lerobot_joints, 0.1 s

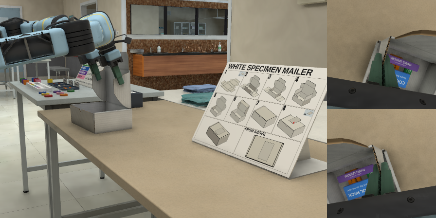R joints 133 16 -90 74 81 -87 66, 654 -79 187, 36 -5 -93, -13 -99 0, 2. L joints 141 23 -102 79 -90 79 64, 654 130 187, 36 5 -93, 14 -99 0, 2. Torso joints 344. Base. Camera 3 -1356 331, 54 82 -17, 83 -55 0
{"right_j1.pos": 133.4, "right_j2.pos": 16.1, "right_j3.pos": -90.2, "right_j4.pos": 74.4, "right_j5.pos": 80.8, "right_j6.pos": -87.1, "right_j7.pos": 66.0, "right_grip.pos": 2, "left_j1.pos": 141.1, "left_j2.pos": 22.7, "left_j3.pos": -102.5, "left_j4.pos": 79.3, "left_j5.pos": -90.4, "left_j6.pos": 79.1, "left_j7.pos": 64.3, "left_grip.pos": 2, "t1.pos": 344.0, "forward.pos": 0.0, "left.pos": 0.0, "turn_left.pos": 0.0}

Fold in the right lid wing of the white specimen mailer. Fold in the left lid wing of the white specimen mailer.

{"right_j1.pos": 133.4, "right_j2.pos": 19.2, "right_j3.pos": -91.6, "right_j4.pos": 83.9, "right_j5.pos": 75.2, "right_j6.pos": -84.9, "right_j7.pos": 73.5, "right_grip.pos": 0, "left_j1.pos": 142.1, "left_j2.pos": 25.9, "left_j3.pos": -103.9, "left_j4.pos": 88.3, "left_j5.pos": -96.3, "left_j6.pos": 75.8, "left_j7.pos": 71.5, "left_grip.pos": 2, "t1.pos": 344.0, "forward.pos": -0.1, "left.pos": 0.0, "turn_left.pos": 0.0}
